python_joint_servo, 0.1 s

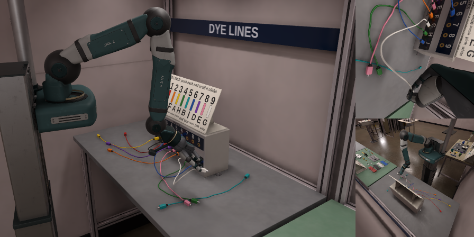R joints 14 60 128 -55 -81, 497 -143 142, 36 -71 -61, 70 64 -32, 1, tips 15 36 124, 16 58 125, 6 45 63. Torso joints 904. Base. Camera 27 -1151 737, 34 88 -34, 93 -36 -1
arm.servo_j([0.249, 1.052, 2.229, -0.967, -1.420])
arm.gripper.move(0.001)
arm.move_thumb(0.015, 0.036, 0.124)
arm.move_index(0.016, 0.058, 0.125)
arm.move_middle(0.006, 0.045, 0.063)
torso.move(0.904)
base.move(0.000, 0.000, 0.000)

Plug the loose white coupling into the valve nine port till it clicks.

arm.servo_j([0.161, 0.954, 2.311, -0.914, -1.620])
arm.gripper.move(0.000)
arm.move_thumb(0.019, 0.064, 0.111)
arm.move_index(0.022, 0.030, 0.111)
arm.move_middle(0.006, 0.045, 0.062)
